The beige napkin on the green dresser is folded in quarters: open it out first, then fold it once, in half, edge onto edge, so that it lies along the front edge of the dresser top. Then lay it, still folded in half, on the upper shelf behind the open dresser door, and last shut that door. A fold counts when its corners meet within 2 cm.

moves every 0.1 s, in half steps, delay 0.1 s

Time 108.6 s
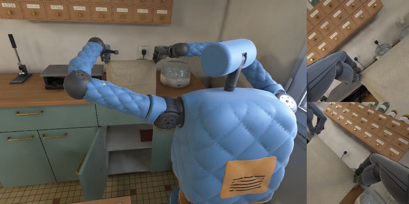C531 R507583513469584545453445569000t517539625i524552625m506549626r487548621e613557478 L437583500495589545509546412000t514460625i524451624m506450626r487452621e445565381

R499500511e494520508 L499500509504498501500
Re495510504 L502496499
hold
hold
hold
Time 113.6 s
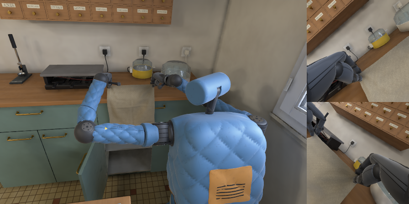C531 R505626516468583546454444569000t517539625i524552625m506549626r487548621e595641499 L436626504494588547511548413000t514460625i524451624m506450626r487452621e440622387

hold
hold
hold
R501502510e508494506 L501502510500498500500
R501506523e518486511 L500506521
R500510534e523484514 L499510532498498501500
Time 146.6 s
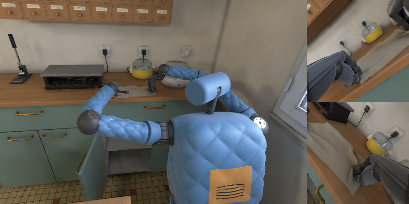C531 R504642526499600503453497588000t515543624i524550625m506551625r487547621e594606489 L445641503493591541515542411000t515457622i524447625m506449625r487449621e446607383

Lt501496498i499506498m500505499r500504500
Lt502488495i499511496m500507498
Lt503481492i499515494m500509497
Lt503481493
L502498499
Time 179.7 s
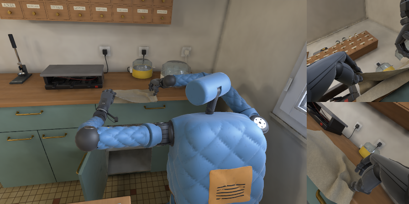C531 R506641520484594530456466583029t517524623i526570625m506570624r485570621e603605495 L445633494513527595496596473000t516463624i524450625m506453625r487452621e447616372

L501432563470510505500
L503438570473510506500
L502446573477510505500e483472572
L498456574478508505500i499510496e483476581
L496464575483508505500e489472585
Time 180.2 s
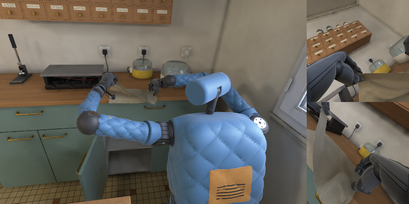C531 R506641520484594530456466583029t517524624i526570625m506570624r485570621e603605495 L445618512521552583488586450000t516463624i524450625m506452625r487452621e446607384

Rt501495501 L497476572487506504500e496470587
L498490568489506504500e502472585
L497508549e496494566
L491524526500500500500e486520536
L488526487504496499500e479540492
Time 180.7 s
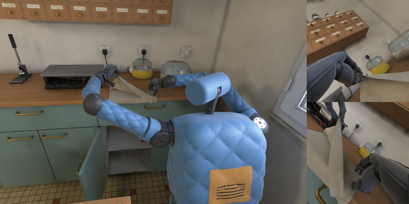C531 R506641520484594530456466583030t517524624i526570625m506570624r485570621e603605495 L444616529523561576482579441000t516463624i524450625m506452625r487452621e445599405

Rt500495500 L491520452508494498500e483542453
L493518431512492498500e492536433
Rt500495500 L496522426514492498500e501530430
L496524426514492498500e506526433
L496528428516490497500e507528437
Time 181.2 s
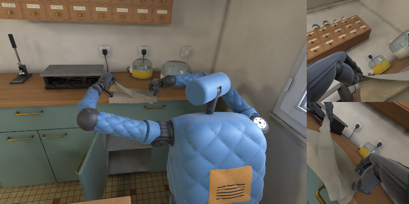C531 R506641520484594530456466583029t517524623i526570625m506570624r485570621e603605495 L441623515519553583488585449000t516463624i524450625m506452625r487452621e443609392

Rt499495501 L496532434518490497500e508530445
L497534442518490497500
Rt499496501 L498536454516490497500
L499536465514492498500
L497538471512494498500
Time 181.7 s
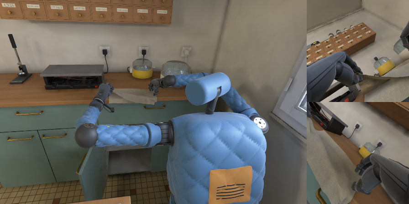C531 R506641519484594530456466583029t517524623i526570625m506570624r485570621e603605495 L439632500512538592495592462000t516463624i524450625m506452625r487452621e446616376

Rt500496501 L498536473513494500500
L499530477510494499500
L499520484506496498500
L501510491504498501500
Rt500495501
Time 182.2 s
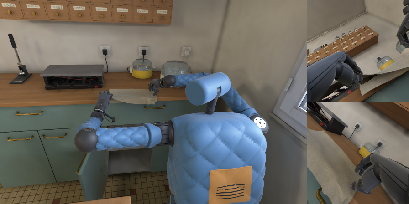C531 R506641519484594530456466583029t517524623i526570625m506570624r485570621e603605495 L438640495508530595498596470000t516463624i524450625m506453625r487452621e446620374

hold
hold
hold
hold
L502498499
hold
hold
hold
hold
Rt500495501
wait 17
Rt500494501
hold
hold
hold
hold
hold
hold
Rt500494500
hold
hold
hold
Rt500495501
hold
hold
hold
Rt500495501
hold
hold
hold
hold
hold
hold
hold
Rt500496501
hold
hold
hold
hold
Rt500495501
hold
Lt503485495i499509497m500503498r500499500
L502496499t502496498i500498500m500493500r499491501
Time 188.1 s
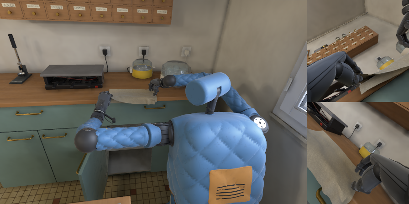C531 R506641520484594530456466583029t517524624i526570625m506570624r485570621e603605495 L438640495508529595497596471000t516463624i524450625m506452625r487452621e446620374

L502494499t501512500i502481502m500477502r498475502
L502492499t501520500i502475501m500475501r498476500
L503490497t501521500i502476500m500481500
L503490495i502484498m500488498r499492498
L502492493i501494499m500494499r499494499
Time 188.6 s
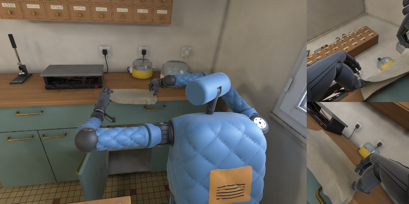C531 R506641520484594530456466583029t517524624i526570625m506570624r485570621e603605495 L438639495508529595498596471037t517480624i526426626m506428625r485428622e446620374

Rt499495500 L503492491t500502500
L505494484
L506498479
L506502479502502499500t500499500
L505504477504502499500
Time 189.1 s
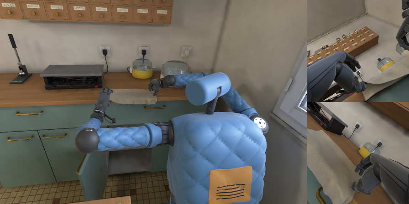C531 R506641520484594530456466583029t517524623i526570625m506570624r485570621e603605495 L439638491508529595497596471045t517484624i526423625m506423625r485423621e448618371

L505508477504500499500
Rt500495501 L505512477504500501500
L504514480504500501500
L504520486506500500500
L504524492506502498500
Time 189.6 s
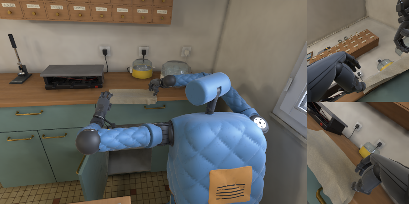C531 R506641520484594530456466583029t517524623i526570625m506570624r485570621e603605495 L440642485508525597498597475044t517483624i526423625m506423625r485422621e449617369

L504524501504502499500
L506520505504500501500
L505512503
L503506501
hold
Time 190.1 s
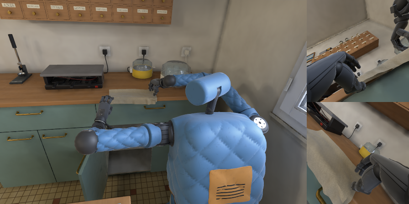C531 R506641520484594530456466583029t517524623i526570625m506570624r485570621e603605495 L441648486509521597498598479044t517483624i526423625m506423625r485422621e446621372

hold
hold
R502500499 L501496502t500502500i500498500m500498500r500498500
R502494499 L500498506t500504500i500496500m500496500r500496500
R502486499 L500498513
R501480497503500501500t500497501 L500498519
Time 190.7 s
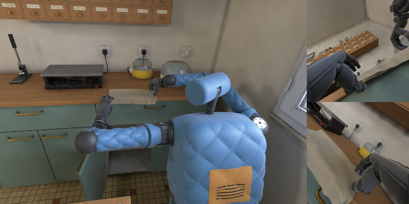C531 R506640520484594530456466583032t517521624i526570625m506570624r485570621e603605495 L440648487509521597498598479048t517486624i527420625m506421625r484420621e446621373

R501474497505498503500t500502500 L498496526
R503476497t500504499 L495496531
R504480499503498501500t500504499 L498496528
R502484499503498501500 L498496520
L500496508
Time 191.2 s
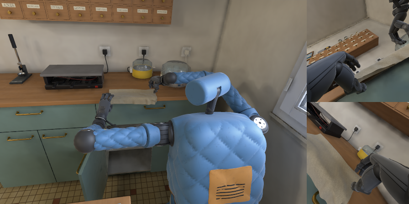C531 R506635520483593532455463582030t517523624i526570625m506570624r485570621e604603495 L439648495509521597498598479051t517487624i527419625m506419625r484419621e443625378

hold
hold
R504492492508498504500t500497500i500503500m500504500r500504499 L501496497
R505486488513496508500t500492500i501509500m500509500r499509499 L501494497
R507480481521492512500t500486500i501514500m500514500r499512500e517486501 L501490497502500499500
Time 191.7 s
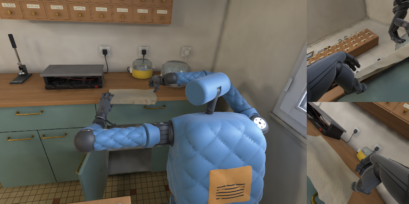C531 R506634519480591536455459579033t517522623i526572625m506572625r485571621e605603495 L439648495509521597498598479051t517487624i527419625m506419625r484419621e442625379

R509478474526490515500t500485500i501515500m500515500r499514500 L503488497
R513484467527488519500r499511500 L503488495
R515494460527488519500 L503490495
R520500456527488519500 L505490494
R521502454527488519500 L503488491
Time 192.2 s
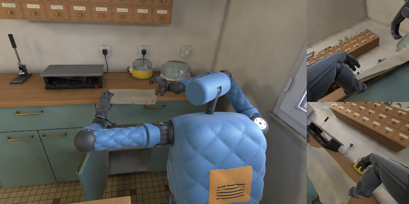C531 R508630511462576553456435562065t517506624i527588625m506588625r484588621e611599496 L439646495509520597498598480051t517487624i527419625m506419625r484419621e443625378

R520512458525488519500e507534523 L503488491
R520520462525488519500e501558531 L504490492e499500504
R520530471524490522500e499566532 L503490495e501504497
R519534475524490522500e496572528 L502488493
R518536478526490521500e498574526 L502488493
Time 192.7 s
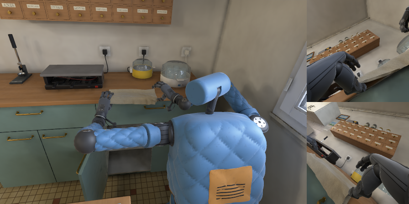C531 R512635502443552564466415539065t517506624i527588625m506588624r484588621e613609501 L439644493509520597499598480051t517487624i527419625m506419625r484419621e444624376

R515540483526490523500e496578522 L504488492
R510550491524492524500e493594519 L503488497
R504556499522496524500e495606516 L502488499
R501546502519498519500e499596509 L502490499
R500532500515498514500e503572503 L502492499
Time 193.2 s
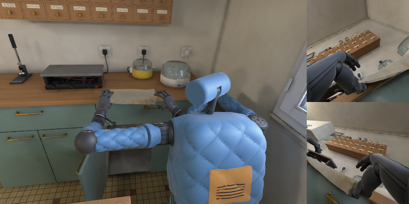C531 R514647500431524568483403517065t517506624i527588625m506588624r484588621e611632507 L439642492509521597498598480051t517487624i527419625m506419625r484419621e445623374

R502516499e503540501 L503492497
hold
hold
hold
R497496505
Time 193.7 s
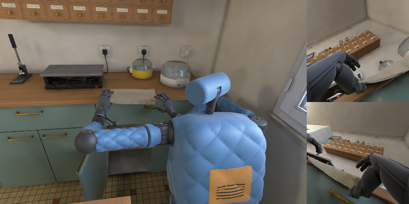C531 R514650500429518569487402512065t517506624i527588625m506588624r484588621e612642507 L440641492509520597499598480051t517487624i527419625m506419625r484419621e445623374

R491496511501500502500e504518501
R484496516e506532500 L502498499
R479498521e506536498
R478496524e506536498
R479496521e503536497
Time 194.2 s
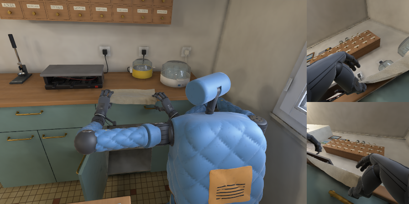C531 R510650504429517569488401512065t517506624i527588625m506588624r484588621e612647507 L439641492509520597499598480051t517487624i527419625m506419625r484419621e445623374

R485494517e503528497
R489490512e501518497
R495486504e502514499
R499484496e504514499
R505484490e506514498
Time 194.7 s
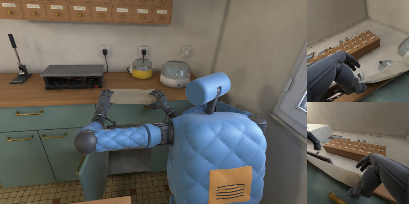C531 R506649508429517569488401512066t517506624i527588625m506588624r484588621e613653507 L439642492509520597499598480051t517487624i527419625m506419625r484419621e445623374

R508486487e506514498
R508486485e504516499
R506486486e504516499
R505486484e503518497
R508484485e503516497
